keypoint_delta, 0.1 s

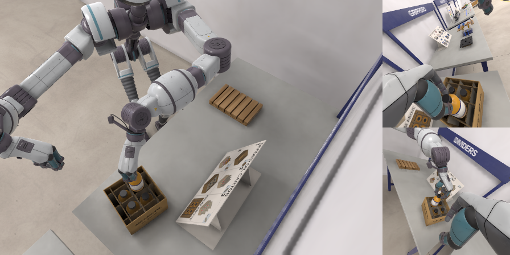R -474 859 439, -1 100 0, 99 1 -12, 18, tips 22 31 153, 23 85 155, 9 54 92. L -221 991 472, 0 100 0, 13 0 99, 11, tips 22 -36 153, 23 -79 155, 9 -54 82. Base. Camera 1213, 1 82 57, 100 -1 0

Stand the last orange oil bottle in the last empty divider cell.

R500499500504499499495499500t500500500i500499500m500500500 L500519501499500488501500509t503479494i503519494m500500501 B500500500
